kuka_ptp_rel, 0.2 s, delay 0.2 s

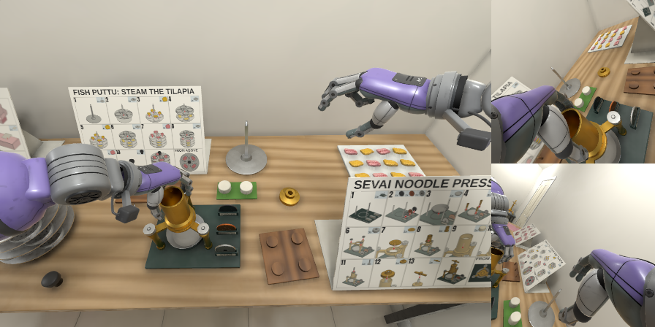R joints 33 59 -10 119 90 -52 -19, 449 -183 362, 32 38 -87, 56 66 50, 60, tips 15 10 124, 24 85 125, 7 85 125, -10 40 66. L joints 67 69 -78 130 46 -52 38, 372 167 183, -1 1 -100, -84 54 1, 65, tips 15 -6 125, 24 -87 125, 6 -87 125, -10 -40 66. Torso joints 527. Base. Head 0 48. Camera 98 0 621, 67 0 -74, 0 -100 0

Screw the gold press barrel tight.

R: PTP_REL {A1 -0.03, A2 0.03, A3 0.02, A4 0.07, A5 -0.02, A6 0.02, A7 0.05}
R: GRIP(59.5)
L: PTP_REL {A1 -2.17, A2 -8.94, A3 2.05, A4 -0.06, A5 -5.00, A6 -21.89, A7 19.42}
L: GRIP(62.8)
L: SET_index({index_x 0.0, index_y 2.4, index_z 0.1})
L: SET_middle({middle_x 0.0, middle_y 2.3, middle_z 0.0})
